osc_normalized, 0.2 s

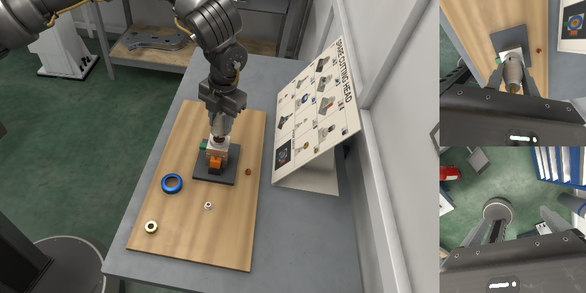R 454 -359 306, 0 0 -100, 0 -100 0, 110. L 570 417 169, 0 0 -100, 96 -29 0, 37. Camera 741 -115 719, -20 63 -75, 94 35 5

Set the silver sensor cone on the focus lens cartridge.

[0.000, 0.000, 0.000, 0.000, 0.000, 0.000, -1.00, -0.001, -0.007, -0.025, 0.005, -0.002, 0.011, 0.47]
